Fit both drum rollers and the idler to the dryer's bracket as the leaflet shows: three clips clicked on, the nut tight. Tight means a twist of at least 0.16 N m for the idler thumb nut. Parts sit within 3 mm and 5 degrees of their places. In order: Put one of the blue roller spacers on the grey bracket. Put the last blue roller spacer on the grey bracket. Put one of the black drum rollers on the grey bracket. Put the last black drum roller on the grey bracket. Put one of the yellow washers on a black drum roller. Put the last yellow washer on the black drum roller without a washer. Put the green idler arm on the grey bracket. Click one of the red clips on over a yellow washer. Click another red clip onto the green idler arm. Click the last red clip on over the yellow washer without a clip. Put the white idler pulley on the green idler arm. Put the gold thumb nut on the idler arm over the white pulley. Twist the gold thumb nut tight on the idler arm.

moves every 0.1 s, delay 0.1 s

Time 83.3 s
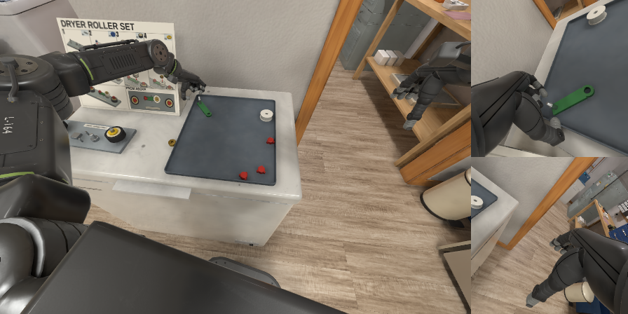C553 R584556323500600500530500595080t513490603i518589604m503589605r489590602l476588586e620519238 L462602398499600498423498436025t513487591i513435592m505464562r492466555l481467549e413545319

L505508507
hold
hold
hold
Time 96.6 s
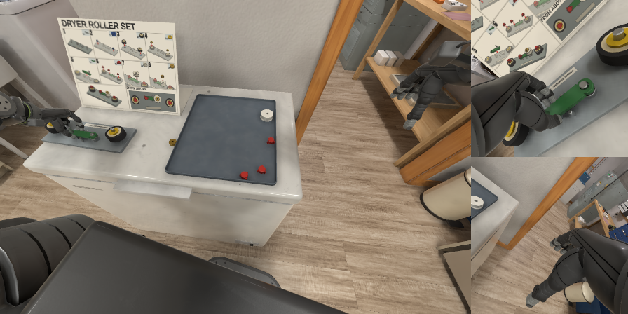C553 R584556324500600499530500595080t513490603i518589604m503589605r489590602l476588586e620519238 L364607357501600499485500401020t512479605i519446606m506446605r491464547l482465542e376563263

hold
hold
L501499499t501494499i500503499m500503499
L502497499t499500500i500501500m500501500
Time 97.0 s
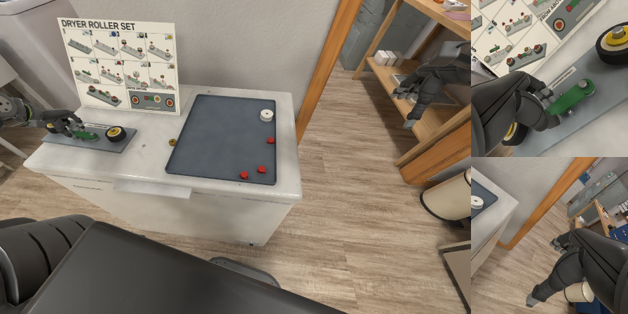C553 R584556324500600499530500595080t513490603i518589604m503589605r489590602l476588586e620519238 L364608357501600500485500401020t512479605i519446606m506446605r491464547l482465542e376563263

L504488497t500501500i500499500m500499500
L508480495500502500500
L522477488501508500500t501500500i500499500m500499500
L538479480500514500500t501503500i500495500m500496500r500501502l500501502e500508483
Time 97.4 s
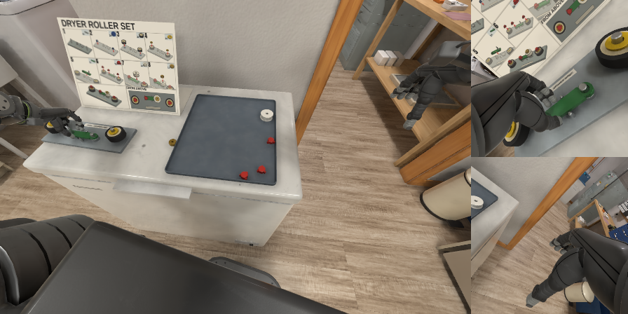C553 R584556324500600499530500595080t513490603i518589604m503589605r489590602l476588586e620519238 L365605357501600500484500401022t511480605i520446606m506445605r491464547l482465542e376562262

L556482473500519500500t501508500i500489500m500490500l500501503e501512477
L568484470500522500500t501507500r500502505l501502505e501511477
L575487468500523500500m500494500r500500504l500500503e501508479
L579489468500523500500t500501500r500500503l500500502e501506484
